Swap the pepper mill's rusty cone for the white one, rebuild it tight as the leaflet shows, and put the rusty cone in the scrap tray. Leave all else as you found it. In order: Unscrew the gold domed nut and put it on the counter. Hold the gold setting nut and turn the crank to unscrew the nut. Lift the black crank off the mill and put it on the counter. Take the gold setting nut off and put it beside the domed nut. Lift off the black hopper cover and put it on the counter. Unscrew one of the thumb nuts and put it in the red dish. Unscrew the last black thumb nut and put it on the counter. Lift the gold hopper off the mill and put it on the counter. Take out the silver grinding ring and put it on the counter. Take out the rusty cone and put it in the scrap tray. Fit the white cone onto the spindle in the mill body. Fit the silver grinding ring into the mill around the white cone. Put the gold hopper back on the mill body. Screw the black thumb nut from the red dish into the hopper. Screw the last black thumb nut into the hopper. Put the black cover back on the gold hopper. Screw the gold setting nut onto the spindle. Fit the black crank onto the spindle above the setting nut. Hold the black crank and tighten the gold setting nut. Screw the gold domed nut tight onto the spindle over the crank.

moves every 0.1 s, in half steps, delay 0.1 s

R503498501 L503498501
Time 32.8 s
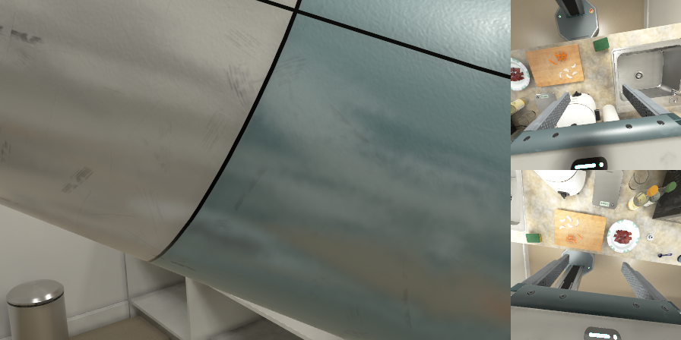C513 R463523219500600500440500580128e442483297 L500532122500600500560500420128e573491087

B496500500
B485500500
B471500500
B457500500
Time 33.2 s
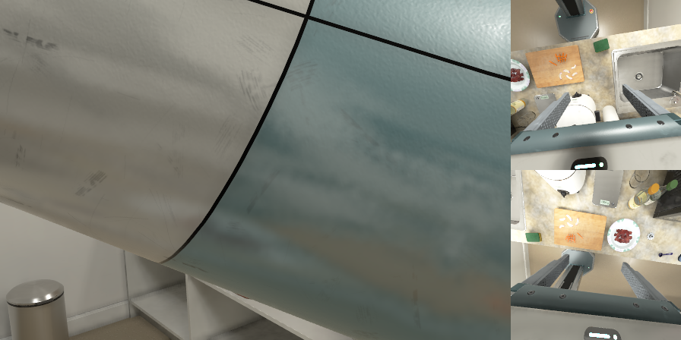C513 R464524220501600500440500580128e444483298 L500533123501600500560500420128e575491089

B447500500
B440500500
B438500500
B441500500
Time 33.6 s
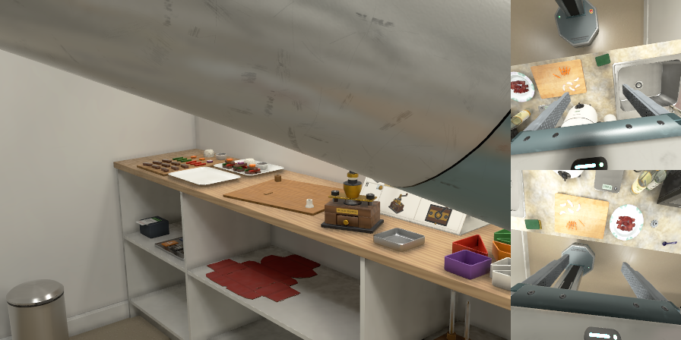C513 R485522236500600500440500580128e461483311 L522531139500600500560500420128e592490101

B448500500
B458500500
B470500500
B485500500
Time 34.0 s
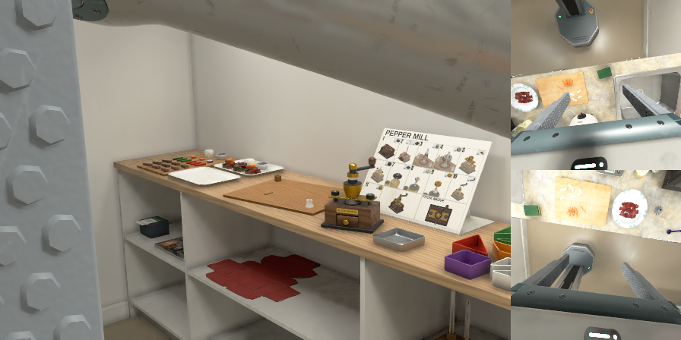C513 R501523248500600500440500580128e479484324 L538532151500600500560500420128e609491115

B496499498
B501498493
B501497486
B500496478
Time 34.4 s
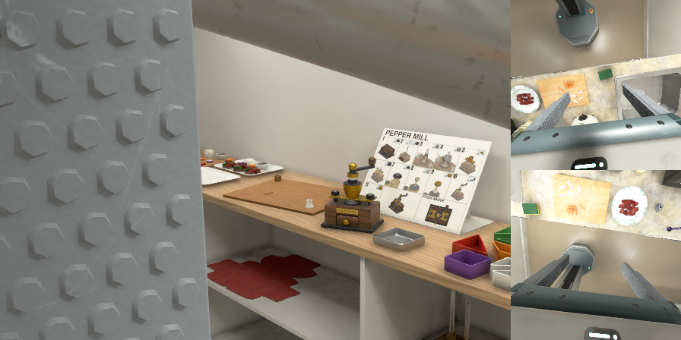C513 R501523250500600500441500581128e482484327 L537533152500600500559500419128e611491118

B499494471
B499492465
B499490459
B500489453
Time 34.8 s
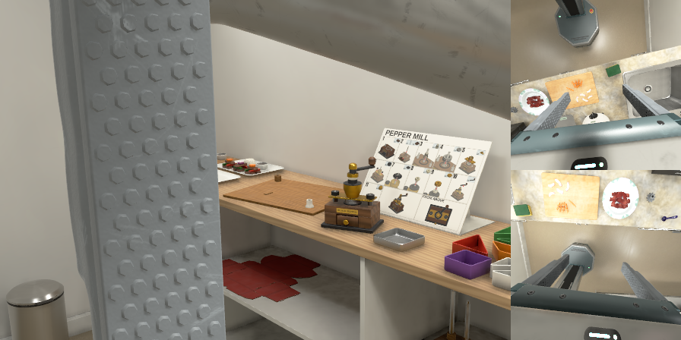C513 R500523265500600500449500586128e486483342 L527532165500600500551500414128e598491122

B500488447
B500488441
B499486436
B499485431
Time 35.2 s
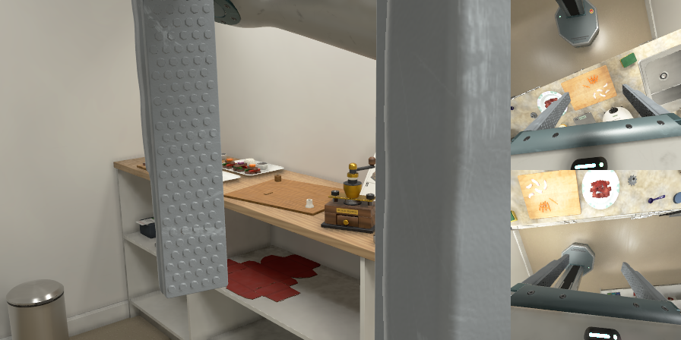C513 R497523290500600500463500593128e496483367 L507532187501600500537500407128e572491133

B499484427
B498483423
B498482421
B499482418
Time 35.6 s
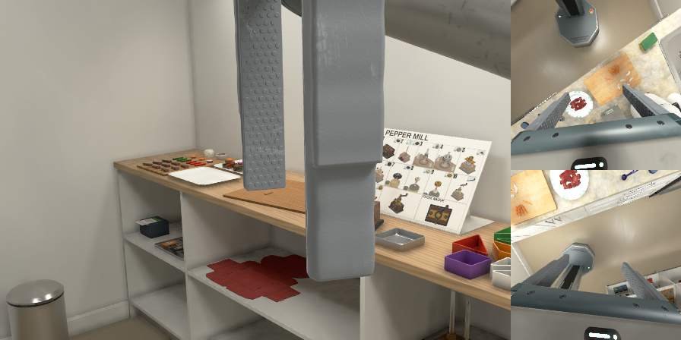C513 R502523325500600500485500599128e516483400 L489532222500600500515500401128e541491154

B499482416
B498481414
B498481413
B499481413
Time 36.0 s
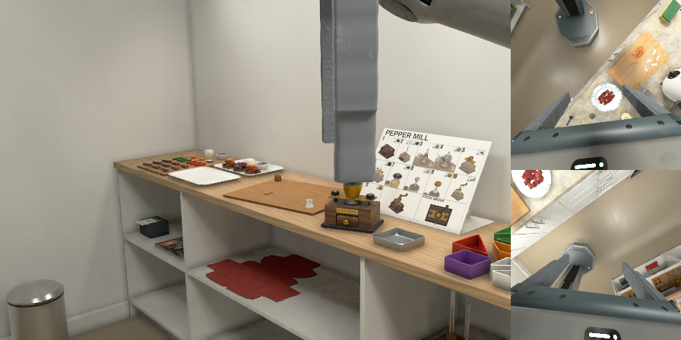C513 R515523363500600500509500600128e547483431 L477532266501600500491500400128e512491187

B499481413
B498481414
B498481415
B499482417
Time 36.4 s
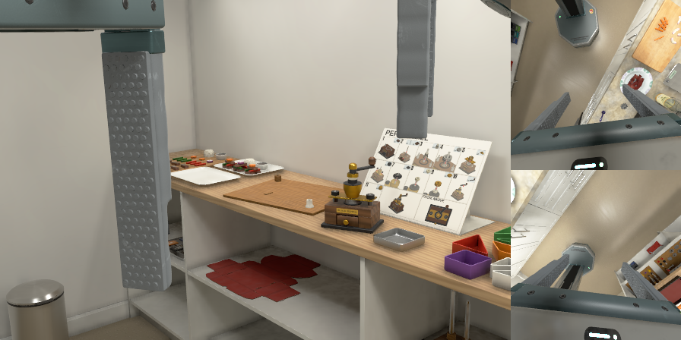C513 R538523397500600500534500594128e587483454 L477532313500600500466500406128e490491227

B499483420
B499483423
B499483427
B499485431
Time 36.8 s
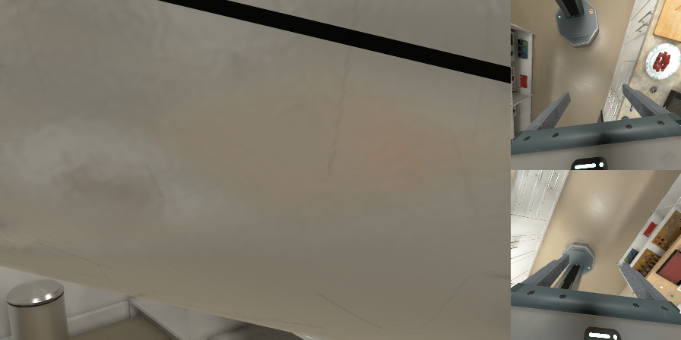C513 R563523419500600500553500585128e627483466 L486532349500600500447500415128e480491268

B499486435
B499487439
B499488445
B499489451
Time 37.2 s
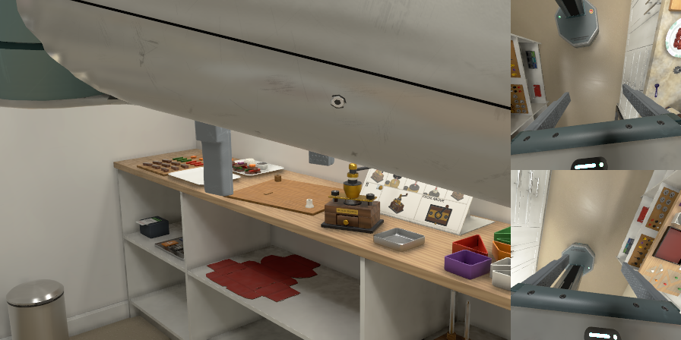C513 R593523436500600500570500572128e662483469 L502532385500600499430500429128e479491303

B500490458
B500492464
B500494470
B500495477
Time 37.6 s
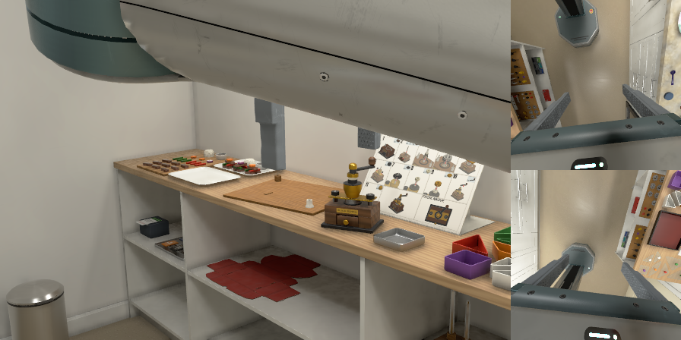C513 R611523443500600500578500563128e685483466 L515532403500600499422500437128e482491326

B500497484
B500498491
hold
B502500500
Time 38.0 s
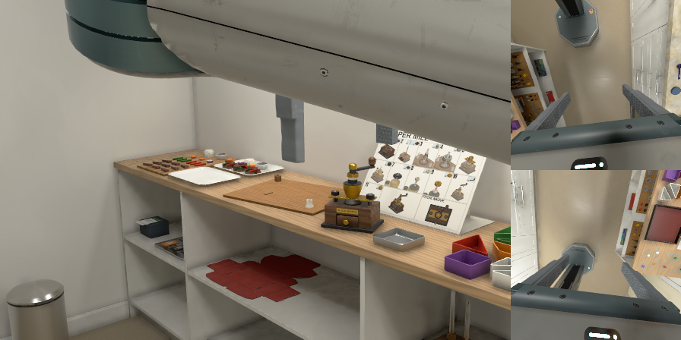C513 R617523444500600500581500559128e694483465 L520532408500600500419500441128e484491335

B505500501
B507500501
B510500501
B513500500
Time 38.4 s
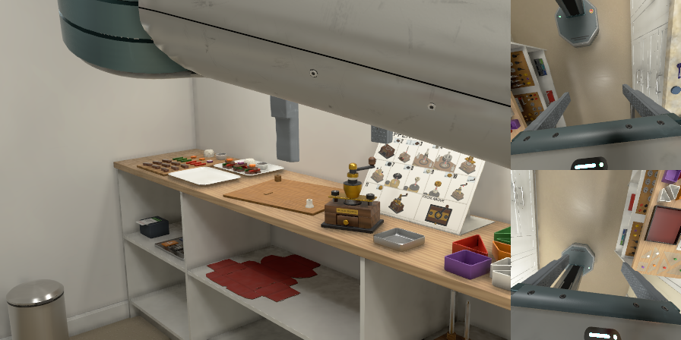C513 R615523446500600500580500559128e693483466 L518532409500600500420500441128e484491336

B515500500
B517500500
B520500500
B523500500
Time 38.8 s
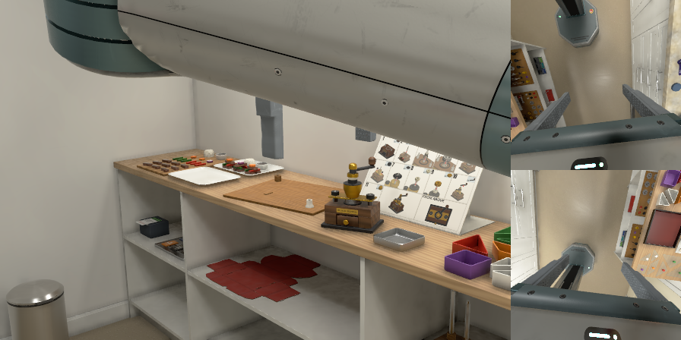C513 R612523451500600500580500559128e689483471 L515532414500600500420500441128e480491341

B525500500
B527500500
B530500500
B532500501
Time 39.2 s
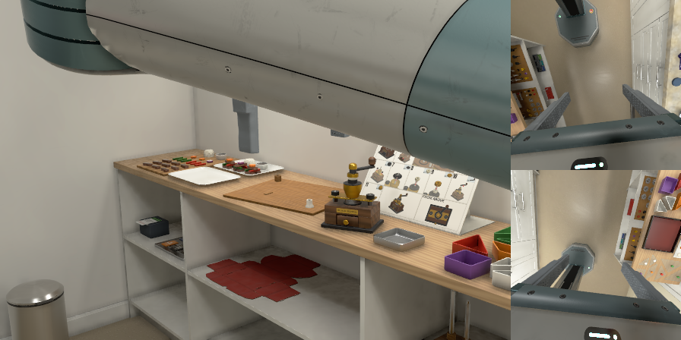C513 R605523460500600500580500559128e683483479 L508532424500600500420500441128e474491350

B534500501
B536500500
B538500500
B540500500
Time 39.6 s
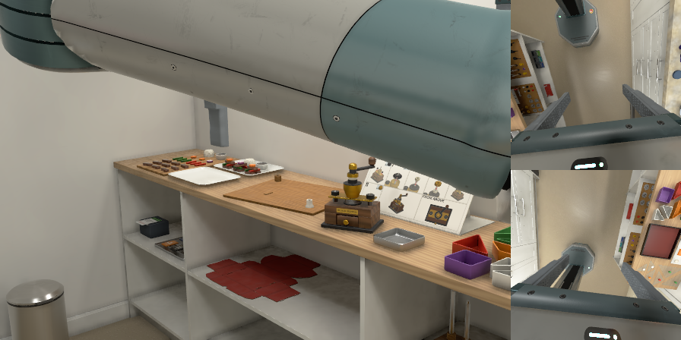C513 R596523472500600500580500560128e675483491 L499532435500600500420500440128e465491361

B542500500
B544500500
B546500501
B548500501
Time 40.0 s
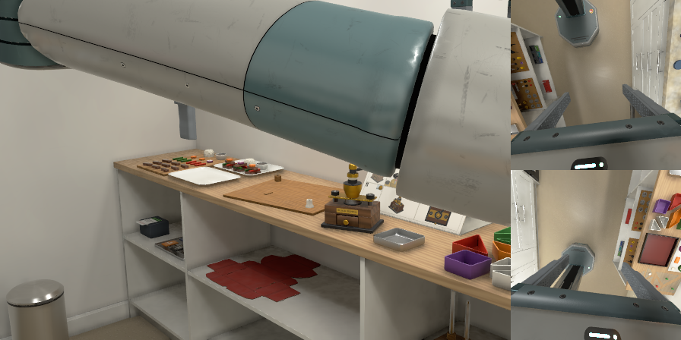C513 R585523486500600500580500560128e664483505 L488532450500600500420500440128e455491375

B549500500
B550500500
B551500501
B553500501
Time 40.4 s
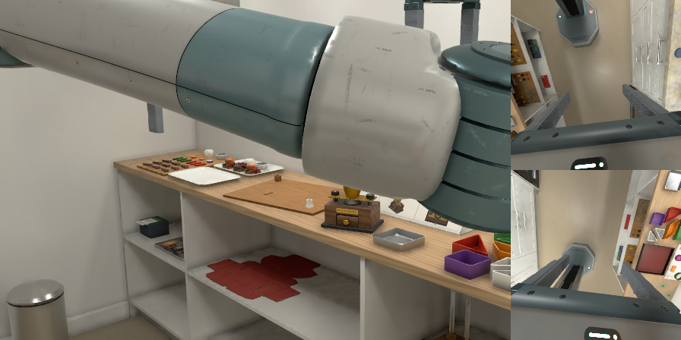C513 R572523503500600500580500560128e651483522 L475532466500600500420500440128e442491391

B554500500
B555500500
B556500501
B557500501
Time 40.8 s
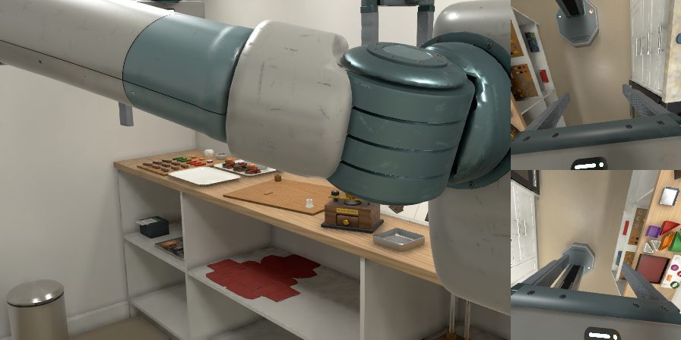C513 R560523519500600500580500560128e638483540 L463532482500600500420500440128e429491409

B557500500
B558500500
B558500500
B559500501
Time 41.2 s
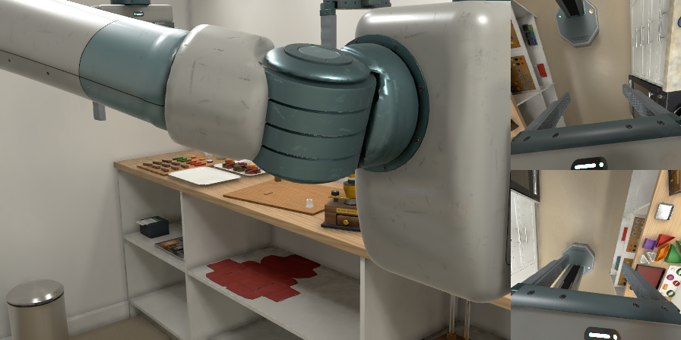C513 R545523539500600500580500560128e623483560 L448532502500600500420500440128e414491428

B559501501
B559500500
B559500500
B559500501
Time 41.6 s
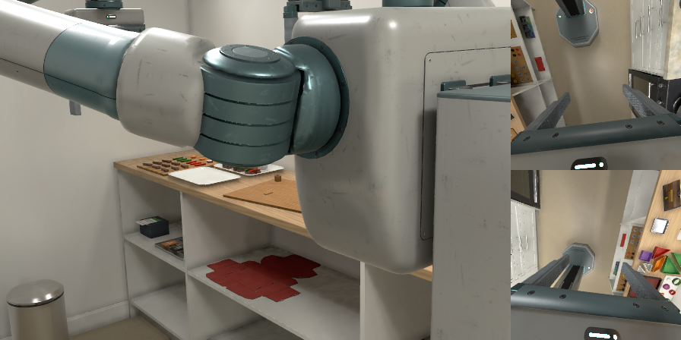C513 R530523558500600500580500560128e608483579 L433532521500600500420500440128e399491448

B559500501
B558500500
B558500500
B557500500
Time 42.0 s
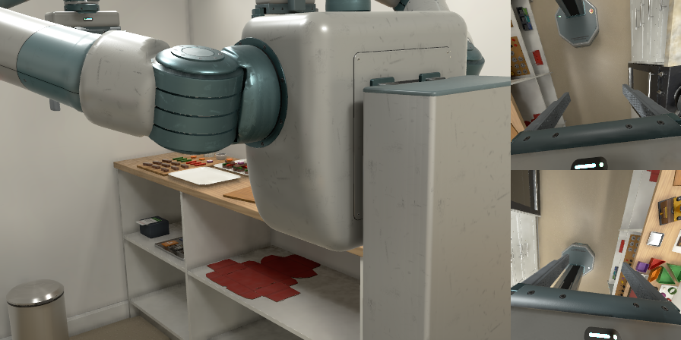C513 R513523581500600500580500560128e592483599 L416532544500600500420500440128e384491468

B556500501
B555500501
B555500501
B554500500
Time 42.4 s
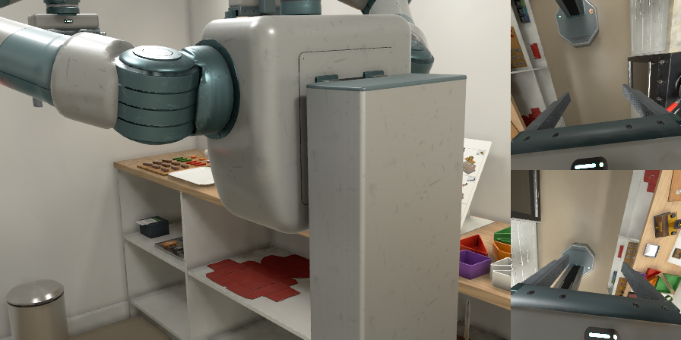C513 R499523600500600500580500560128e578483619 L402532562500600500420500440128e369491487

B553500500
B552500500
B550500501
B548500501
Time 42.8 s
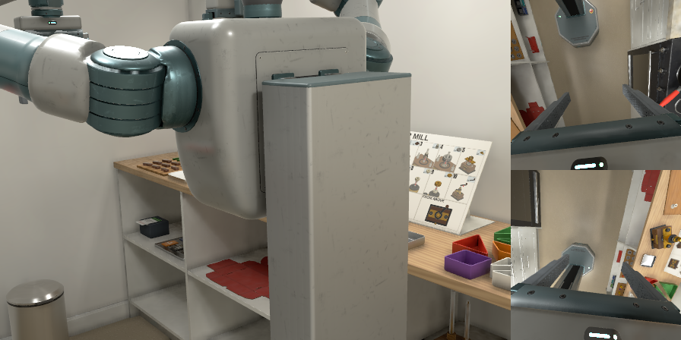C513 R485523618500600500580500560128e564483637 L388532580500600500420500440128e356491505

B547500500
B546500500
B544500500
B541500500
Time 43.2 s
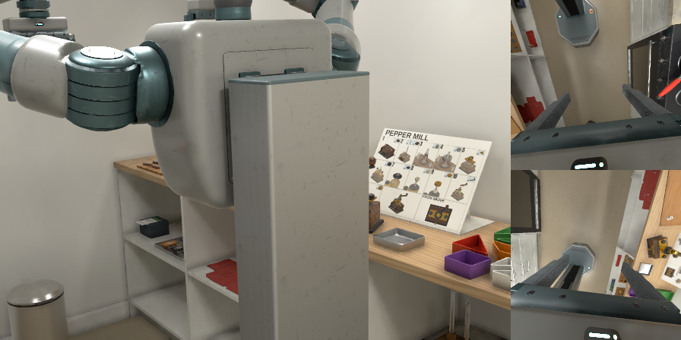C513 R473523633500600500580500561128e552483653 L376532595500600500420500440128e343491520

B540500500
B538500501
B536500501
B533500500
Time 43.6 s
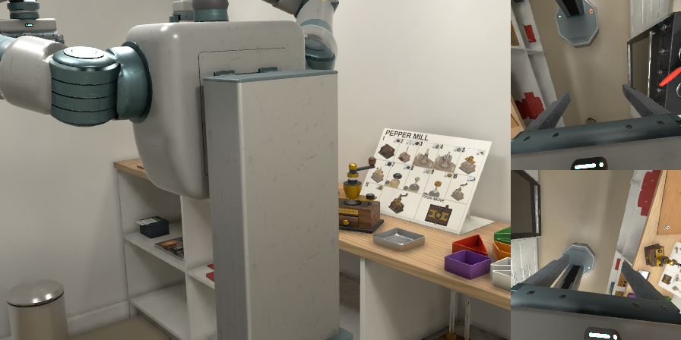C513 R462523646500600500580500561128e541483666 L366532609500600500420500439128e333491534

B532500500
B530500500
B527500500
B524500500
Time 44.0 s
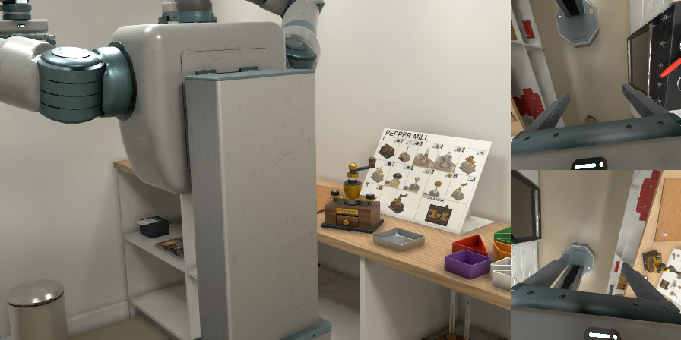C513 R454523657500600500580500561128e533483677 L358532619500600500420500439128e325491544

B522500500
B520500500
B517500500
B515500501
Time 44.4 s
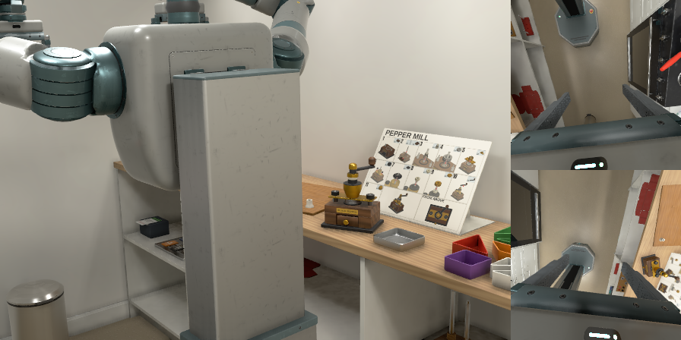C513 R449523664500600500580500561128e527483685 L352532626500600500420500439128e319491552

B512500501
B510500500
B507500500
B504500500
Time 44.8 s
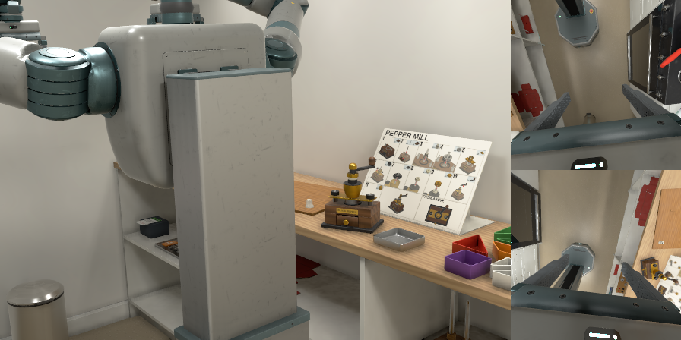C513 R446523668500600500580500561128e523483689 L349532630500600500420500439128e316491556

hold
hold
hold
hold
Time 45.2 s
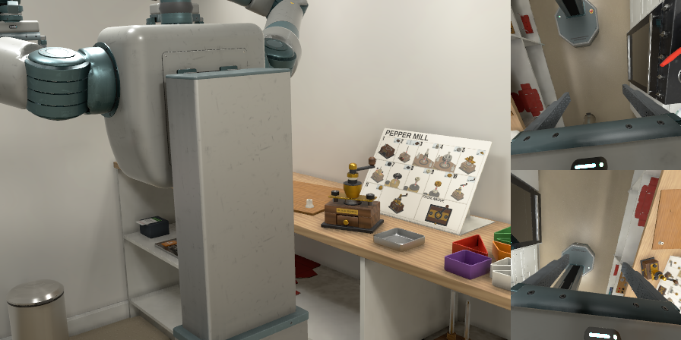C513 R446523668500600500579500561128e523483690 L349532630500600500420500439128e315491557

hold
hold
B502501497
B505502491
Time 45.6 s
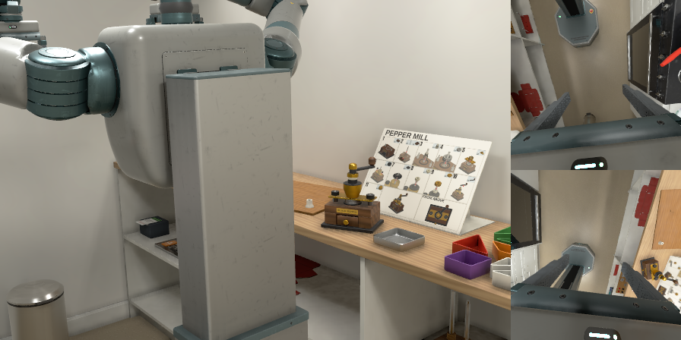C513 R445523668500600500580500561128e523483690 L349532631500600500420500439128e315491557

B509502483
B514503476
B518505470
B521506463
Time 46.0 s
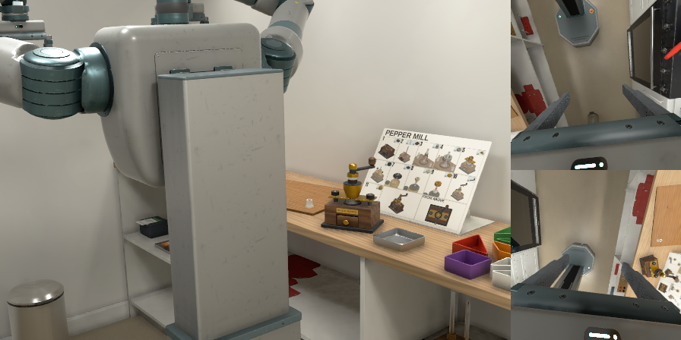C513 R449523672500600500583500556128e526483690 L351532639500600500417500444128e313491566

B524506457
B528507451
B531508445
B534508439
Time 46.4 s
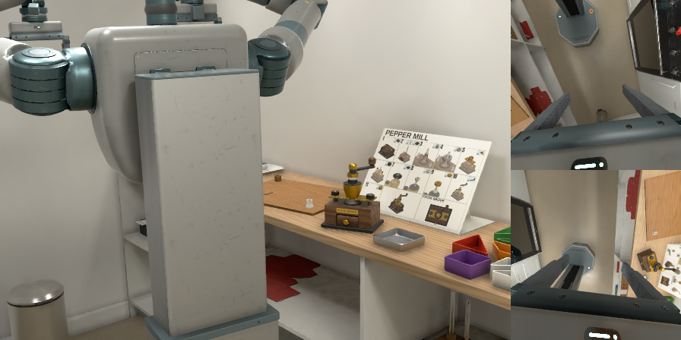C513 R458523681500600500589500545128e536483688 L356532662500600500411500455128e309491592

B537508435
B540509430
B542510426
B544510423
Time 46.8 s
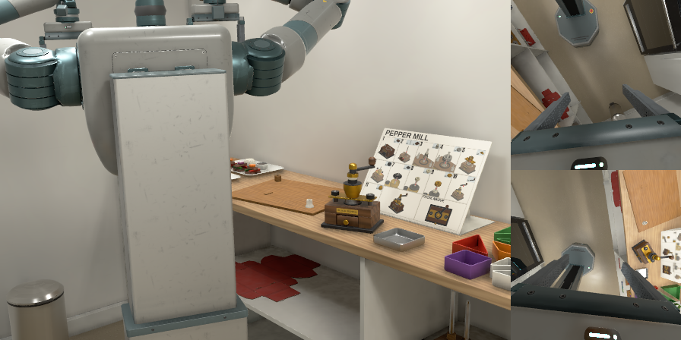C513 R471523690500600500596500529128e551483683 L367532688500600500404500471128e310491631

B546510420
B547510417
B548510415
B549510414
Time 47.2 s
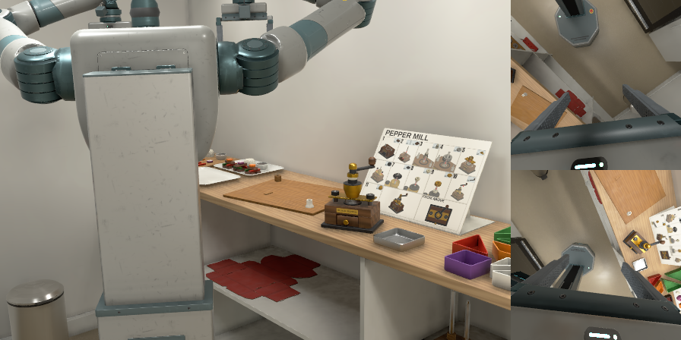C513 R494523699500600500600500503128e568483673 L394532725500600500400500497128e322491679

B550511413
B550511413
B549510414
B549510415
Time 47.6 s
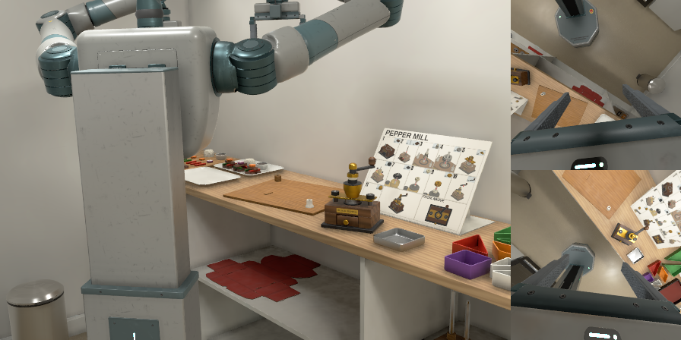C513 R519523702500600500597500477128e583483658 L428532753500600500403500523128e346491727

B548510416
B547510418
B545510421
B543510424
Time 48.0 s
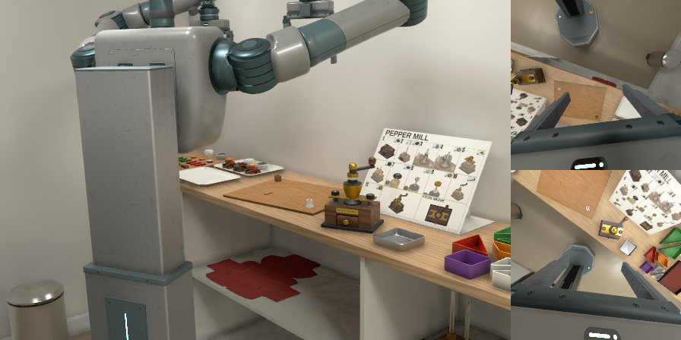C513 R542523699500600500589500454128e594483641 L466532771500600500411500546128e381491765

B541509428
B538509432
B536508436
B533508441
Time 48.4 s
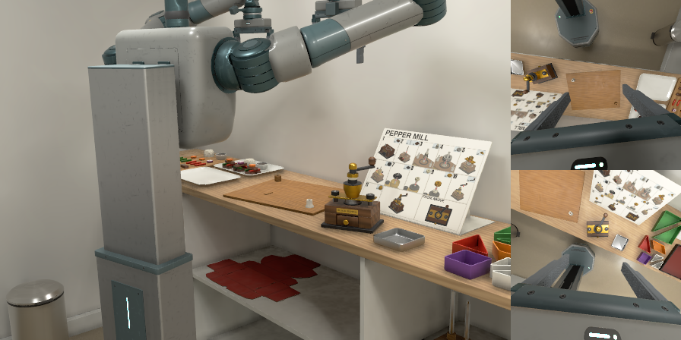C513 R561523692500600500577500437128e599483624 L502532778500600500423500563128e418491791

B530507447
B526507453
B523506460
B519505466
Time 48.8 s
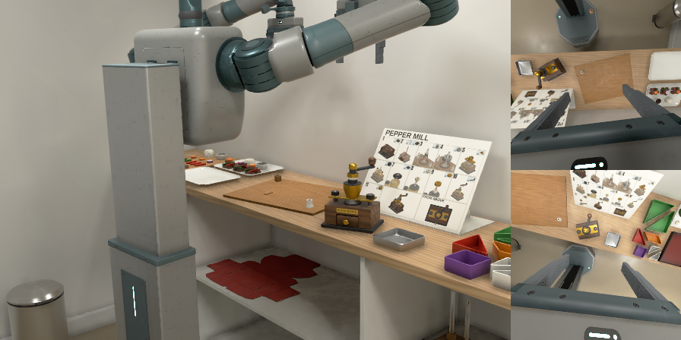C513 R573523685500600500567500426128e601483610 L528532778499600500433500574128e449491805

B515504472
B512503479
B508502486
hold
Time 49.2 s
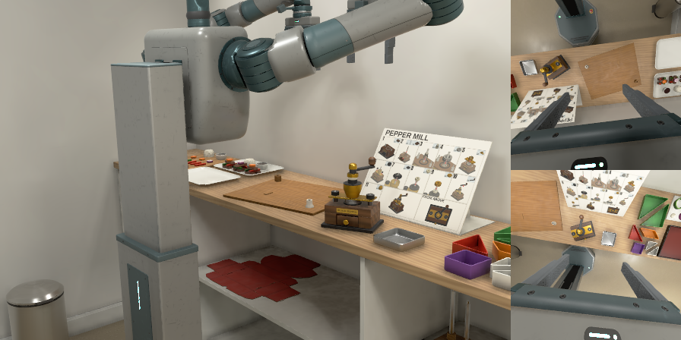C513 R579523680500600500561500421128e601483603 L541532777500600500439500579128e466491810

hold
hold
hold
hold
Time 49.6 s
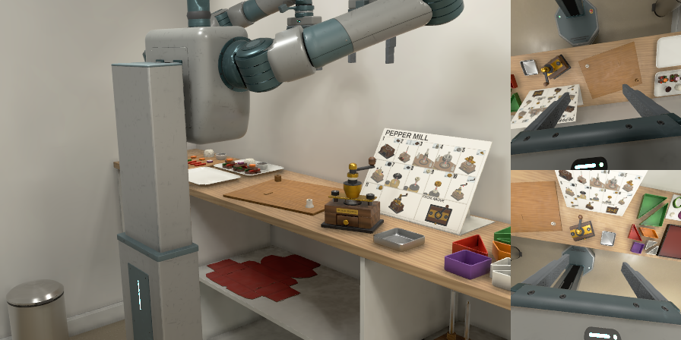C513 R579523680500600500561500420128e601483602 L541532776500600500439500580128e468491810

hold
hold
hold
hold
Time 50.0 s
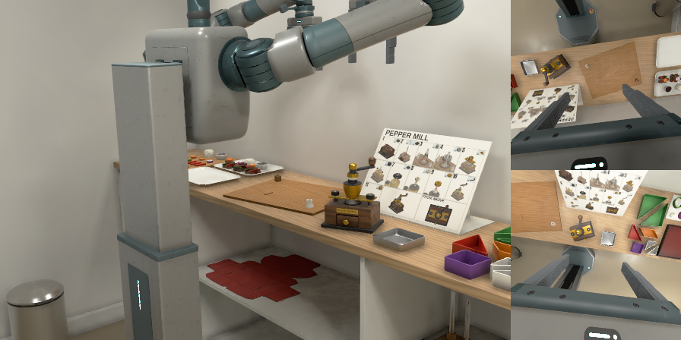C513 R579523680500600500561500420128e601483603 L542532777500600500439500580128e468491810

R492516507e500498504 L495516487493490499500e493504504
R493536516e499496507 L495536475483480498500e484508509
R492554523e502502512 L496554468476472498500e477522516
R491560526 L495560466473468497500
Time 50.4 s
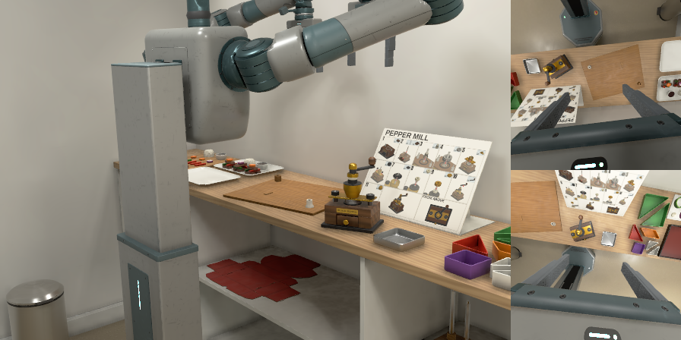C513 R579526681500600500561500420128e601483603 L541535774500600495435504576128e467491811

R491562526 L495560464473468497500
R491562526 L494558462473466497500
R491562526 L494558462473466497500
R491562526 L494558462471466498500
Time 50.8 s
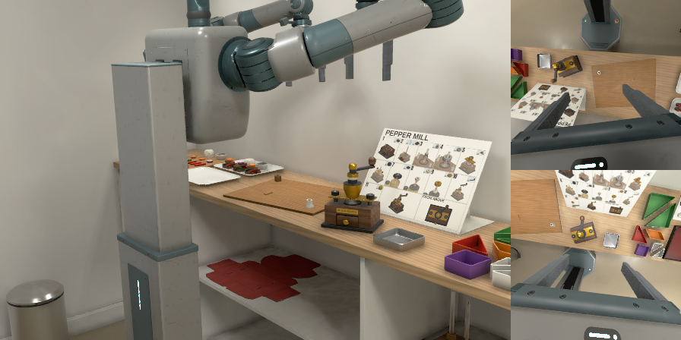C513 R578535685500600500561500420128e602485605 L541544770503599483424513564128e463497814

R491562526500502500500 L497556463471468498500e470570519
R490562526 L500556463470468496500
R491560526 L500556463472468495500
R492560527 L500556463473468497500
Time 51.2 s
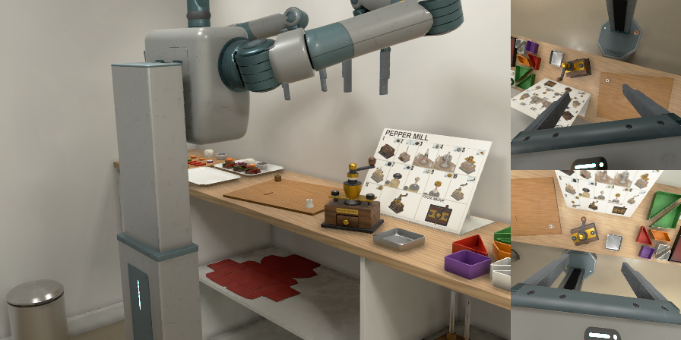C513 R577546690500600499560500420128e604490610 L541554763509594468413524544128e458507817

R491562526e510526529 L497554463473468497500
R491562526 L497554463473468497500
R493564525 L495556464473466497500
R493564525502500499500 L495558464473466497500
